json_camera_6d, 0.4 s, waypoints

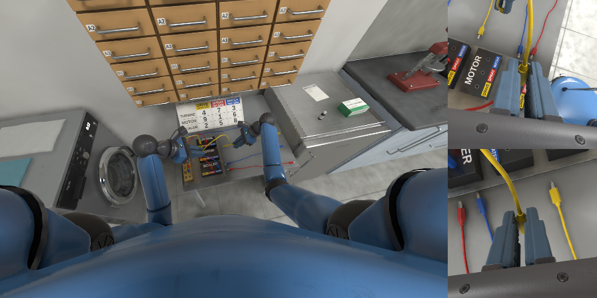R 67 -23 835, -60 49 63, -15 -85 51, 12. L -101 13 644, 67 10 74, 38 81 -45, 12. Base. Camera 794, 0 -50 -86
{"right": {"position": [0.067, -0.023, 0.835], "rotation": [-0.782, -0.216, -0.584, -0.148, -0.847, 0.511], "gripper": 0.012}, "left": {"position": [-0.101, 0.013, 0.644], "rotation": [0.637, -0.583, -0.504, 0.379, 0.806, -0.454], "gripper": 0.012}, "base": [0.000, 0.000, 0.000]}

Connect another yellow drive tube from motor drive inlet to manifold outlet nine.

{"right": {"position": [-0.056, -0.001, 0.812], "rotation": [-0.478, -0.410, -0.776, -0.080, -0.860, 0.504], "gripper": 0.000}, "left": {"position": [-0.163, 0.095, 0.689], "rotation": [0.362, -0.589, -0.722, 0.371, 0.802, -0.468], "gripper": 0.000}, "base": [0.000, 0.000, 0.000]}
